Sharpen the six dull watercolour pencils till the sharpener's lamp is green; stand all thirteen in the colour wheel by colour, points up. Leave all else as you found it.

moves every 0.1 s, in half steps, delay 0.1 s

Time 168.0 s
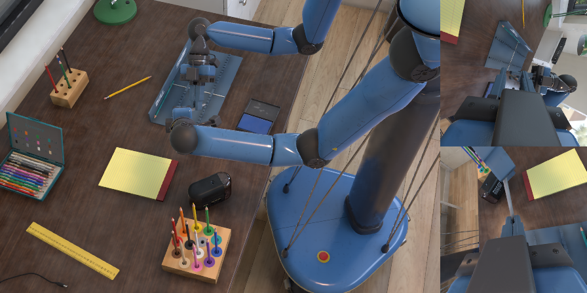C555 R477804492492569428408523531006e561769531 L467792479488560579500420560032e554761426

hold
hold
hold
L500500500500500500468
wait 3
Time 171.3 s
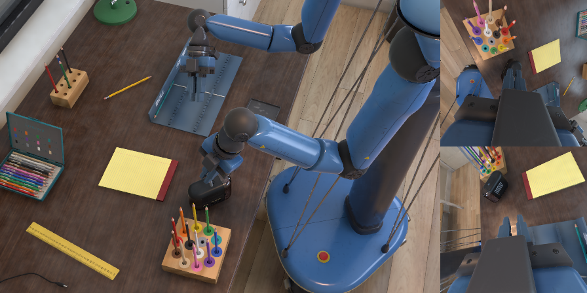C555 R477799497493569428408523531016e560769531 L488783414465593489429481568006e579769423

L518532427461488497500
L511520453471496498500
L506510476483500500500
L503506490494500500500
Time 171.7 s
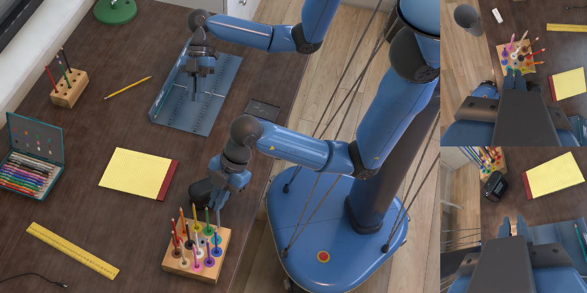C555 R477799497493569428408523531016e560769531 L492789400468587463423499564006e584770423

hold
hold
hold
hold
L487500499
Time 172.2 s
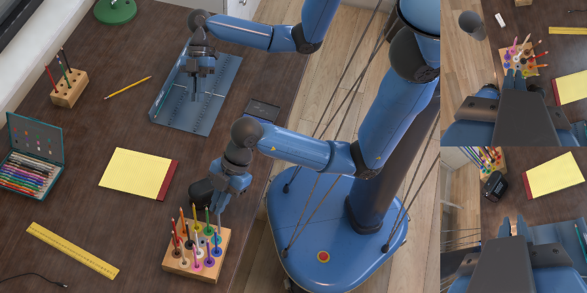C555 R477799497493569428408523531016e560769531 L492789399468587462423500564006e585770423

L473502495
L455506489
R500500500 L446508486
L457512488
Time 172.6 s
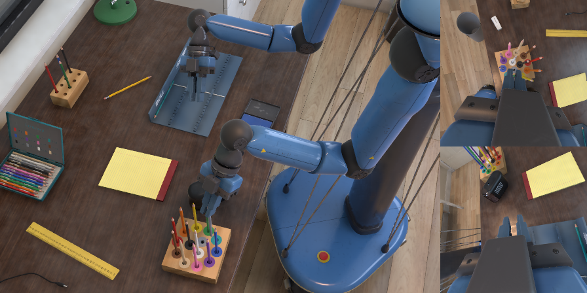C555 R477799497493569428408523531016e560769531 L483790397468587462423500564006e576769423

L476516494
L493518498
L500520500
L501522502
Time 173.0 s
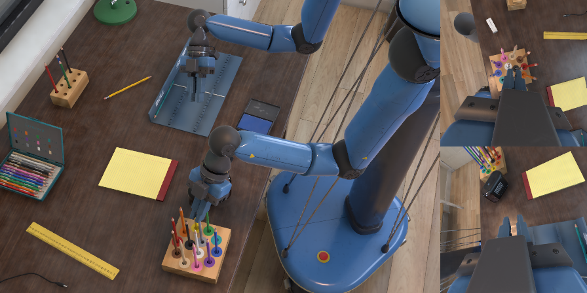C555 R477799497493569428408523531016e560769531 L480795396468587462423500564006e575768423

L501524502
L501528502
L501530502
L500530500
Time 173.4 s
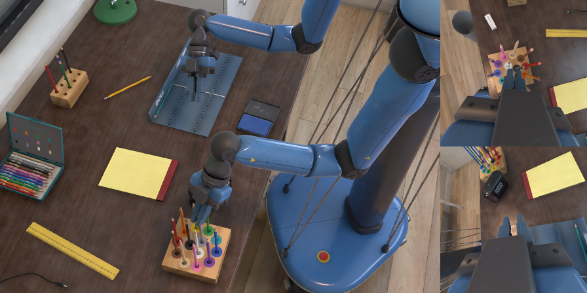C555 R477800497493569428408523531016e560769531 L480801397468587462423500564006e577769423

L500526500
L500516500
hold
hold
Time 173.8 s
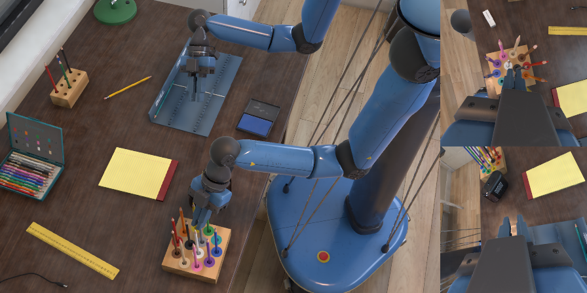C555 R477799497493569428408523531016e560769531 L480804397468586462423500564006e577769423

L500502500500500500514
L500502500500500500509
hold
hold
R498502505503504497540 L503496501
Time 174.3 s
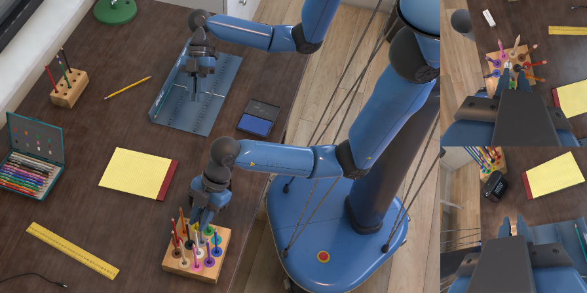C555 R477800497493569428408523531016e560769531 L480805397468587461423500564017e577769423

R492506512504508494540 L505490502
R484512525508518488540 L507478508
R475522543514532480540 L512464515
R466534557517544472540 L515452518501498502517
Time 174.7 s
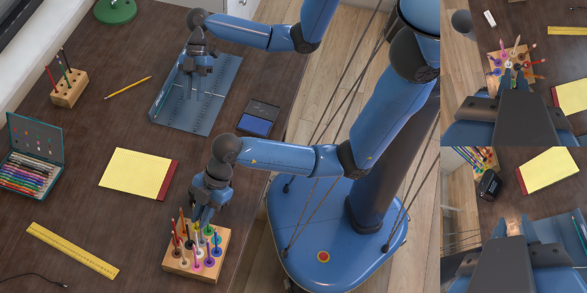C555 R473803502490574434416529545049e558769532 L482800398468586462423500564015e578769423

R458540566521552469540 L517442517500498504500
R454542572522556468538 L516440509498496507500
R455540574522558468500 L514444497498494511500
R459538573522558468500 L512458493500494511500
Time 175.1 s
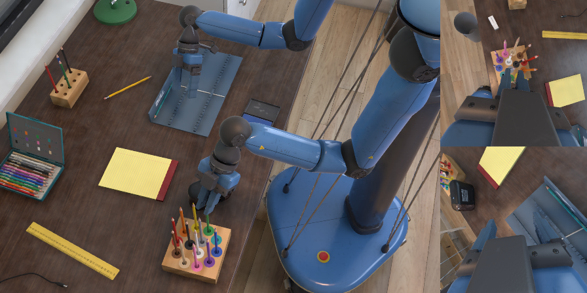C555 R463813520485588454456536582094e551767534 L485786400463584460421495562032e580769424

R463540573523560470500 L511474494500496506500
R466542574524560472500 L505486496500498504500
R469542573526560473500
R474538567525556476500
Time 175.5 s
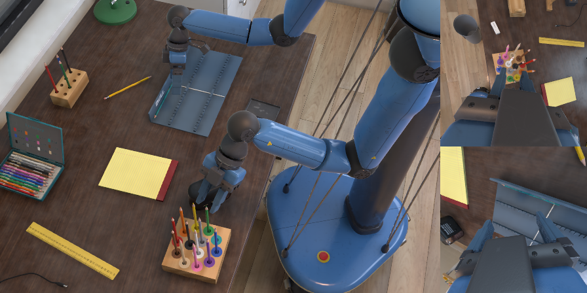C555 R456822536490597477505524597094e541764536 L486784399461583459421493560032e581769424

R482532560524550478500
R489524547520538484500
R495514527514524491500
R499506513509514495500
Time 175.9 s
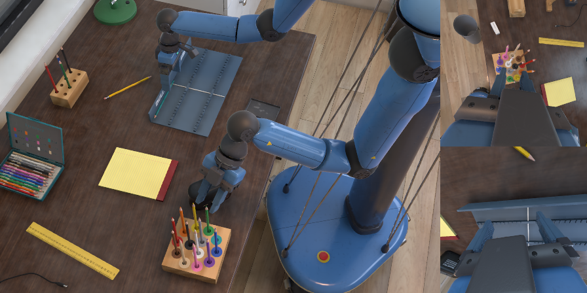C555 R453827545496599490530511595094e534761537 L486784400461583459421493560032e581769424

R500502504
hold
hold
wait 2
R504514499
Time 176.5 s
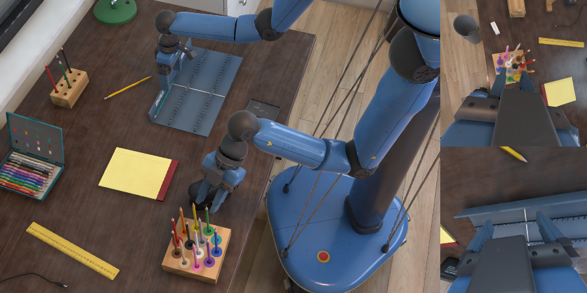C555 R453827545497600492532509594094e533760537 L486784399461583459421493560032e581769424

R503530497
R505540496
R503542497
R499536496
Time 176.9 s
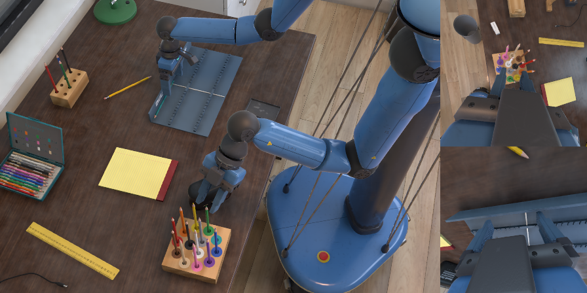C555 R454835545497600492532509594094e533760537 L486784399461583459421493560032e581769424

R493524494
R493512488
R491502482
R490498478
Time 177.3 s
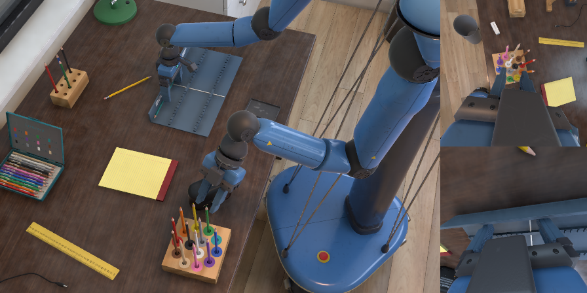C555 R452839542497600492532509594094e531759536 L486784400461583459421493560032e581769424

R491498476
R493498475
R494500477
R493502475
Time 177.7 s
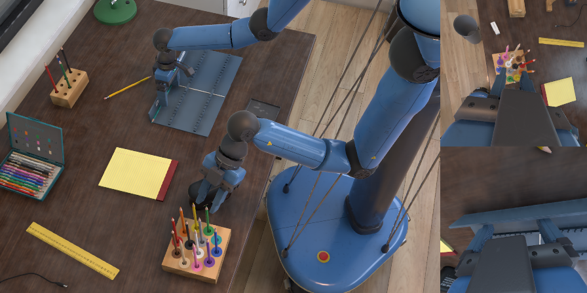C555 R450839537497600492532509594094e529758534 L486784399461583459421493560032e581769424

R493504475
R493504475
R494504479
R495504487
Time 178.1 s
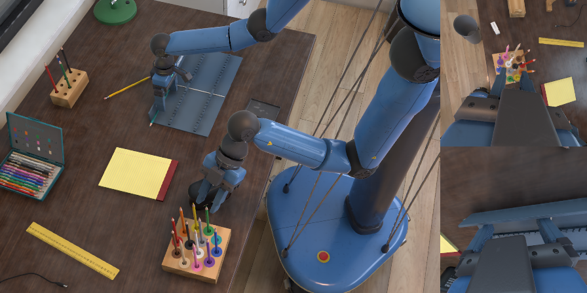C555 R449839532497600492532508594094e527757532 L486784399461583459421493560032e581769424

hold
hold
hold
R503490501 L501500497
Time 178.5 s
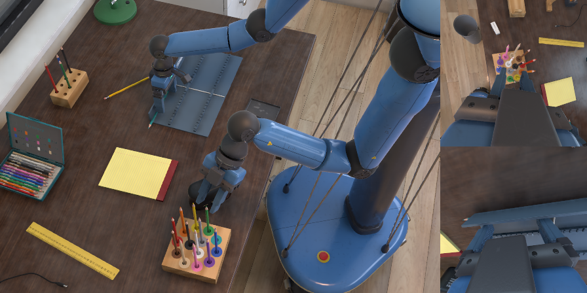C555 R449839531497600492532508594094e527757532 L486784399461583459421493560032e581769424

R501476504 L505500496500498500500
R500458506
R500446506500498500460
R494446502505486502460
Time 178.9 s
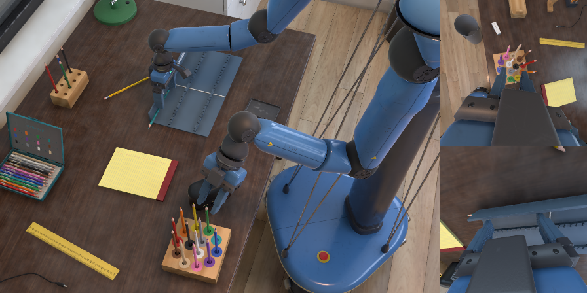C555 R449830532497600492532509594094e529759532 L487784399462583459420493560032e582770424

R485452499510472505460
R471462491515458507500
R460472485521446509500
R459478477522440513460
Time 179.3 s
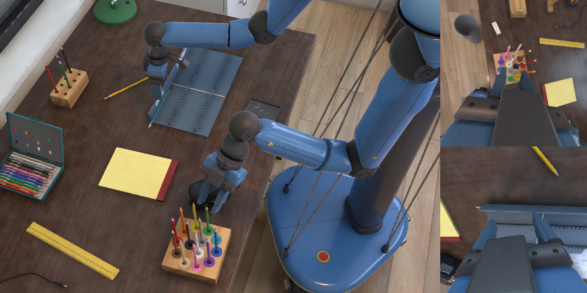C555 R443822530492600501501499600064e527757530 L487784399462583459420493560032e582770424

R465482468518438515460
R477490460511438517463
R484498451505438519500
R493510447506438517500
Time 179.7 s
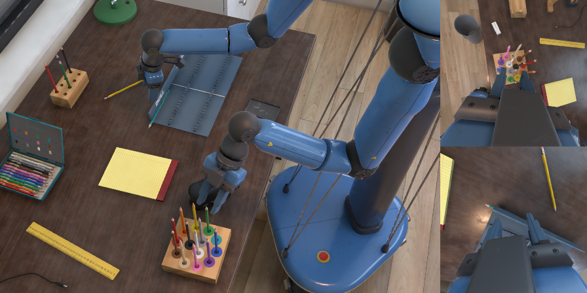C555 R437820522478597504456486589044e529759526 L487784399462583459420493560032e582770424

R499518445509436512500
R505528449513436506500
R507534455517438500500
R508532463520446497500
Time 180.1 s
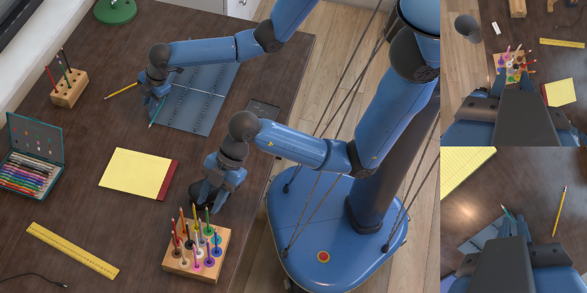C555 R437825511472596501421477556017e532760523 L487784399462583459420493560032e582770424

R507526474519456495500
R506518481514470497500
R504510488508482497500
R502504495504492499500
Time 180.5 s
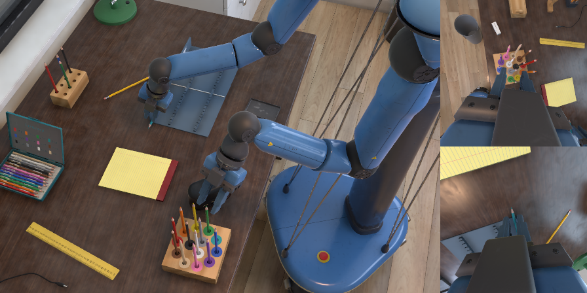C555 R438830506474597505409474532017e530758520 L487784399462583459420493560032e582770424

hold
hold
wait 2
R498512501
R494526502
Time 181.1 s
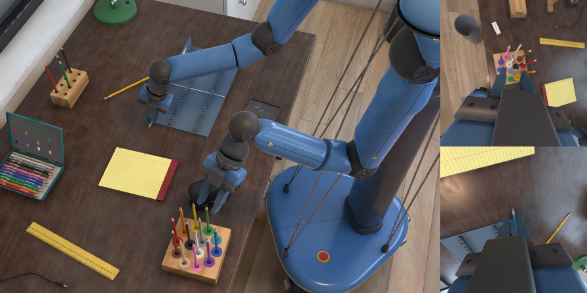C555 R438830506474596505409474532017e530758520 L487784399462583459420493560032e582770424

R491538505500502500500
R487542505
R491536503
R494522502
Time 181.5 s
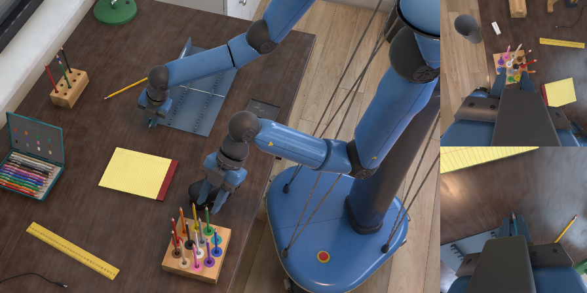C555 R436839507474597505409474532017e524755519 L487784399462583459420493560032e582770424

R499510503
hold
hold
R502500499500500500483
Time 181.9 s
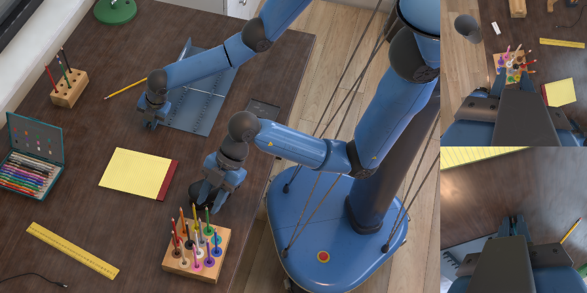C555 R436841507474596505409474532017e523754519 L487784399462583459420493560032e582770424

hold
hold
R500498500
hold
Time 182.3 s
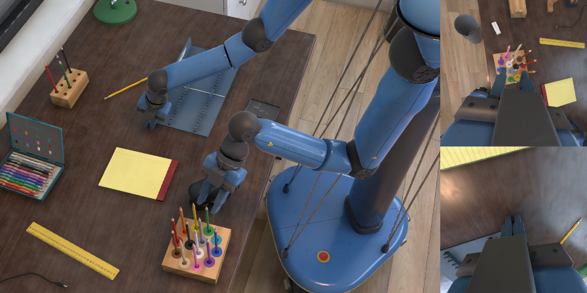C555 R436841507474597505409474532005e524754519 L487784399462583459420493560032e582770424

hold
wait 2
R500490500
R502478499500502500500
R512474498500508500500
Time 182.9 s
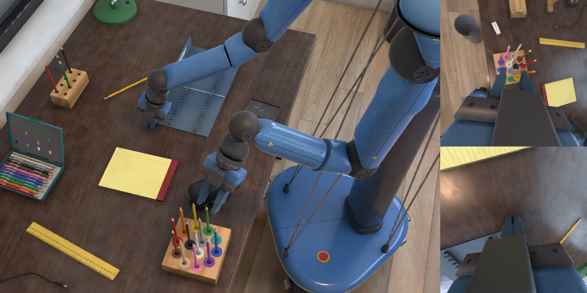C555 R436840507474596505409474532005e525755519 L487784399462583459420493560032e582770424

R519478495500512500500
R518498496500510500500
R509518497
R504526499500502500500
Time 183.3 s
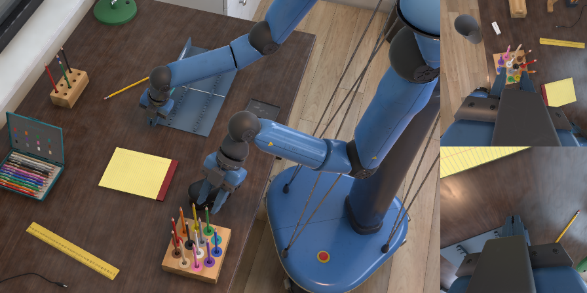C555 R439837506475596507412474539005e528757519 L487784399462583459420493560032e582770424

R500520500500502500514
R501512502500500500511
hold
hold
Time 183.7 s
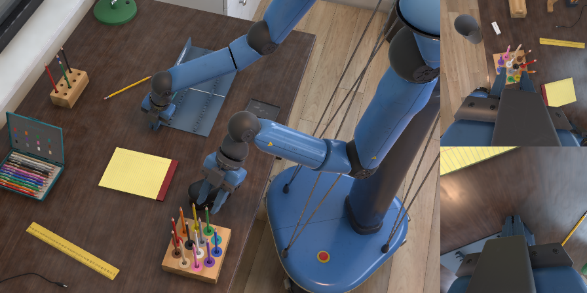C555 R439841506475597507412474539006e527757519 L487784399462583459420493560032e582770424

hold
hold
hold
hold
